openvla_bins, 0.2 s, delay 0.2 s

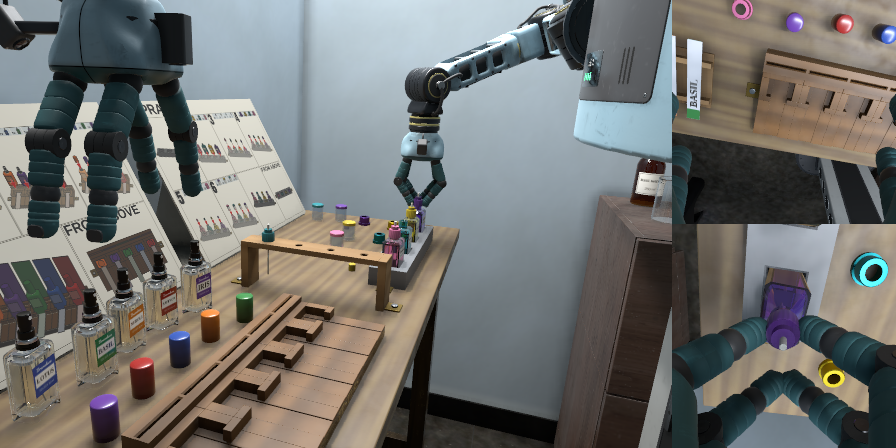R 167 -52 1005, -4 96 27, -98 -8 16, 13, tips 18 -15 130, 19 14 130, -19 4 131, -19 -6 130. L -149 -20 358, -4 96 27, 13 -26 96, 112, tips 19 66 131, 19 -66 131, -19 -66 131, -19 66 131. Base. Camera 301, 4 -96 -27

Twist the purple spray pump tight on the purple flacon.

131 130 125 126 183 143 0 128 128 128 128 128 128 128 128 128 128 128 128 128 128 128 128 128 128 255 128 128 128 128 128 128 128 128 128 128 128 128 128 128 128
